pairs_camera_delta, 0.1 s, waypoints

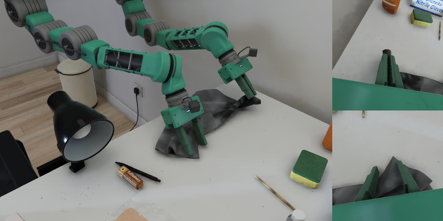R 87 108 774, 37 92 13, -73 37 -57, 48. L 288 -40 904, 52 85 -4, -71 41 -57, 5. Base. Camera 1290, 0 -81 -58

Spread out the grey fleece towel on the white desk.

R: position x=-1 y=+4 z=+5 rotation rx=+0.6 ry=-0.2 rz=+0.1 grip=-9 | L: position x=+0 y=+0 z=+0 grip=+2 | base forward=+0 left=+0 turn_left=+0.0
